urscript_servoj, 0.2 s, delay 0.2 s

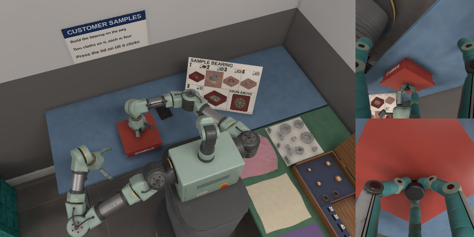R joints 84 -18 -86 69 119 -114 23, 427 205 81, 1 1 -100, -19 98 1, 13, tips 0 -15 144, 11 7 144, -12 8 144. L joints 139 111 -111 134 -124 128 59, 259 433 165, 20 -23 -95, 27 95 -17, 142, tips 0 82 147, 71 -41 147, -71 -41 147. Torso joints 314. Base. Camera -449 309 1560, 50 -19 -84, -35 -94 1
servoj([1.4699, -0.3134, -1.5003, 1.2116, 2.0821, -1.9812, 0.4032]) # right
rq_move(232) # right
set_thumb([0.000, -0.015, 0.144]) # right
set_index([0.011, 0.007, 0.144]) # right
set_middle([-0.012, 0.008, 0.144]) # right
servoj([2.4257, 1.9305, -1.9410, 2.3306, -2.1575, 2.2421, 1.0307]) # left
rq_move(0) # left
set_thumb([0.000, 0.082, 0.147]) # left
set_index([0.071, -0.041, 0.147]) # left
set_middle([-0.071, -0.041, 0.147]) # left
set_torso([0.314])
set_base([0.000, 0.000, 0.0000])

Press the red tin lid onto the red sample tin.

servoj([1.4711, -0.3149, -1.5012, 1.2097, 2.0834, -1.9832, 0.4032]) # right
rq_move(183) # right
set_thumb([0.000, -0.030, 0.146]) # right
set_index([0.026, 0.015, 0.146]) # right
set_middle([-0.025, 0.014, 0.146]) # right
set_thumb([0.000, 0.081, 0.147]) # left
set_index([0.070, -0.041, 0.147]) # left
set_middle([-0.070, -0.041, 0.147]) # left
set_base([0.000, 0.000, 0.0002])
